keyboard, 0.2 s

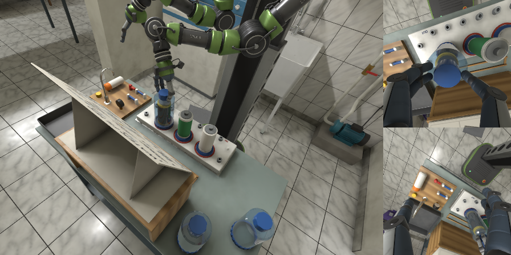R -197 446 889, 0 100 0, 100 0 1, 126, tips 0 -75 145, 12 74 146, -12 74 146. L -50 522 622, 0 100 0, 54 0 -84, 54, tips 0 36 146, 12 -35 147, -12 -35 146. Base. Camera 750, 9 76 65, 99 -12 0

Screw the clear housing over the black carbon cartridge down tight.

L> x9 thumb 0 -4 0 index 0 4 0 middle 0 4 0
